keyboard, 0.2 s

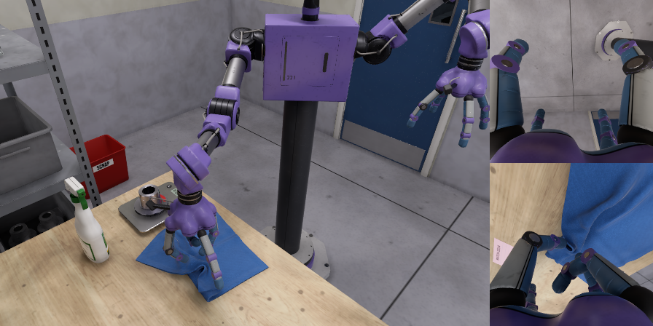R -138 741 645, -2 99 -10, 84 7 54, 31, tips 0 -26 176, -25 0 113, 0 24 178, -140 0 160. L 633 517 972, 0 100 0, -100 0 5, 195, tips 0 110 179, 110 0 179, 0 -110 179, -110 0 179. Camera 816, 0 57 82, 100 0 0

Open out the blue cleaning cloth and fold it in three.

R> a38 r1 w9 e2
